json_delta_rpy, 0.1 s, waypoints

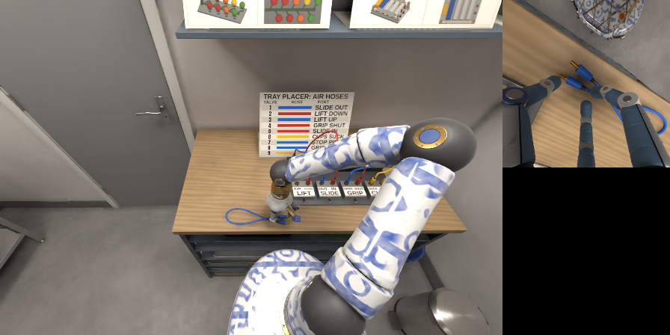R 377 52 35, 0 -4 -100, -3 100 -4, 37, tips 0 -48 146, 13 8 147, -13 8 146. Base. Head 0 50. Camera 18 151 737, 64 0 -77, 0 -100 0

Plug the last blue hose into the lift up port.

{"arm": {"position": {"x": -0.4, "y": -0.2, "z": -1.4}, "rotation": {"roll": 0.0, "pitch": -0.1, "yaw": 0.3}, "grip": 0.25, "thumb": {"thumb_x": 0.0, "thumb_y": -0.2, "thumb_z": 0.0}, "index": {"index_x": -0.1, "index_y": 0.5, "index_z": -0.2}, "middle": {"middle_x": 0.0, "middle_y": -0.1, "middle_z": 0.0}}, "base": {"forward": 0.0, "left": -0.4, "turn_left": 0.0}, "head": {"pan": -0.2, "tilt": -0.1}}
